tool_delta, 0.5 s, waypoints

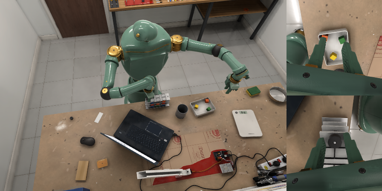R 36 1155 692, 0 100 0, -40 0 91, 34. L 603 1056 703, 0 100 0, -5 0 -100, 31. Base. Camera 2036, 0 85 53, 100 0 0

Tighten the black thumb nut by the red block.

R500500499500500372499 L500500500 B500500500
